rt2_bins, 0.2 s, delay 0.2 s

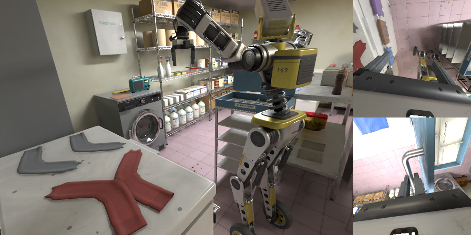R 450 -570 1188, 23 5 -97, -27 96 -1, 12. L 345 333 1212, 0 0 -100, 0 -100 0, 110. Base. Camera -509 896 1266, 81 -47 -34, -52 -85 -6

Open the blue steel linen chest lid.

0 129 126 128 128 128 128 253 128 128 128 128 128 128 0 128 128 128
